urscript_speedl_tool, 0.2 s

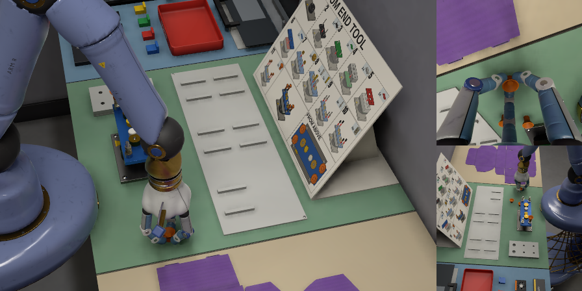R -96 1077 889, 0 100 0, -82 0 58, 11, tips 0 -12 146, 13 7 146, -12 7 146. Base. Camera 1092, 0 69 73, 100 0 0

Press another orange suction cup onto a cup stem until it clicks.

speedl(in_tool([-0.001, 0.005, -0.010, 0.00, 0.00, 0.00]), a=5)
rq_move(255)
set_thumb([0.000, 0.012, -0.006])
set_index([-0.014, -0.008, -0.007])
set_middle([0.007, -0.007, -0.009])
set_base([0.000, 0.000, 0.00])
